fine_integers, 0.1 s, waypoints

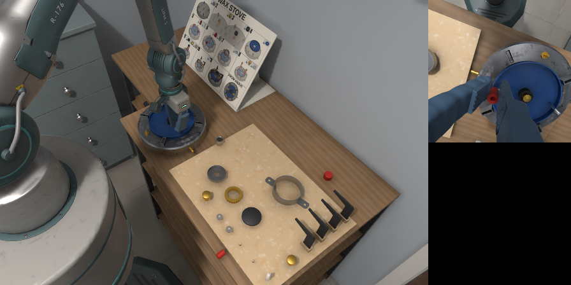R 462 128 110, 0 0 -100, 9 100 0, 14. Camera 70 -460 893, 43 45 -78, 72 -69 -1
46177,12809,10992,1394,31370,23,1418

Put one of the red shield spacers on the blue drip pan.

46703,13852,10531,1596,31357,13,1054
